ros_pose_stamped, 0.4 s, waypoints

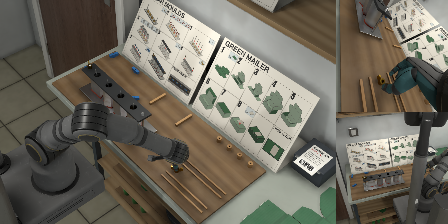R 410 -184 50, 0 0 -100, 81 58 0, 16, tips 13 19 104, 13 59 105, 5 37 63. Base. Camera -308 -939 1349, 47 53 -71, 75 -66 1
pose: {position: {x: 0.4099, y: -0.1835, z: 0.0496}, orientation: {x: -0.457, y: -0.889, z: 0.001, w: 0.002}}
gripper: {position: 0.0161}
thumb: {thumb_x: 0.0126, thumb_y: 0.0193, thumb_z: 0.1043}
index: {index_x: 0.0128, index_y: 0.0593, index_z: 0.1054}
middle: {middle_x: 0.0051, middle_y: 0.0366, middle_z: 0.0626}
base: {forward: 0.0000, left: 0.0000, turn_left: 0.000}

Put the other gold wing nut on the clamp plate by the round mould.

pose: {position: {x: 0.4095, y: -0.1825, z: 0.0230}, orientation: {x: -0.465, y: -0.885, z: 0.001, w: -0.003}}
thumb: {thumb_x: 0.0124, thumb_y: 0.0194, thumb_z: 0.1044}
index: {index_x: 0.0124, index_y: 0.0597, index_z: 0.1056}
middle: {middle_x: 0.0047, middle_y: 0.0370, middle_z: 0.0619}
